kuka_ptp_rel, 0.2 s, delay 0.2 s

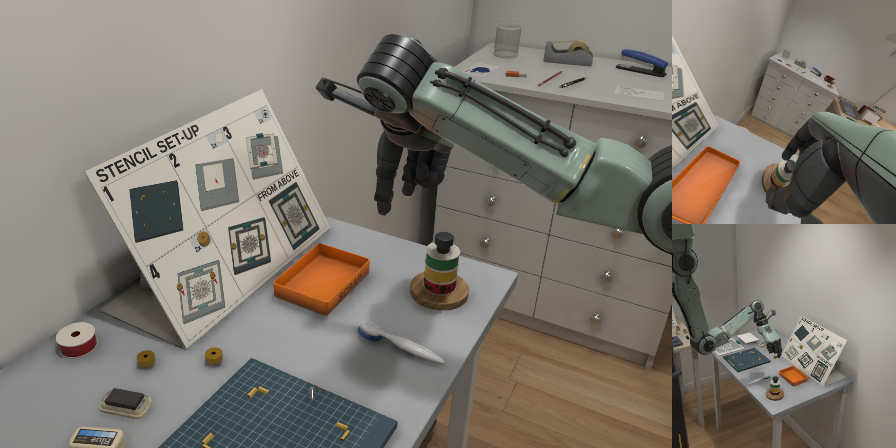R joints 12 5 108 -41 -109 92, 475 -217 214, 15 -7 -99, -43 -90 0, 30, tips 20 22 149, 20 90 150, 8 52 90, -13 48 80. Torso joints 825. Camera 422 639 658, 14 -85 -50, -99 -17 0

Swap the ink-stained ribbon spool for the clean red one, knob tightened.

PTP_REL {A1 4.49, A2 -0.12, A3 -2.51, A4 0.55, A5 -0.96, A6 3.88}
GRIP(30.5)
